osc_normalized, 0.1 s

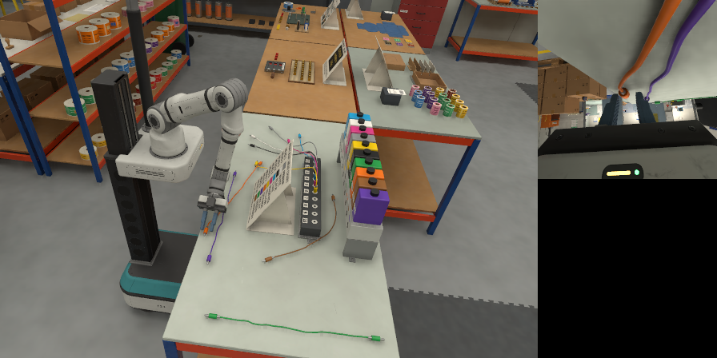R 308 -314 22, -5 -82 -58, 100 -7 0, 27. Base. Camera 599 -1275 1066, -5 78 -62, 99 12 7

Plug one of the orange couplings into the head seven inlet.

[-0.013, 0.000, -0.015, 0.000, 0.000, 0.028, 0.51, 0.000, 0.000, 0.000]
